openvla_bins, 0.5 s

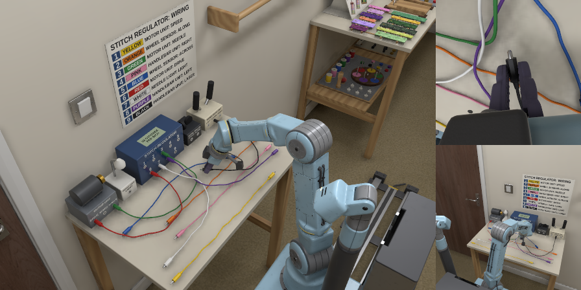R -38 87 1453, -40 67 62, 2 -67 74, 12. Base. Camera 1939, -1 -74 -67

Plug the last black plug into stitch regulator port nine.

109 110 142 128 176 172 0 128 128 128
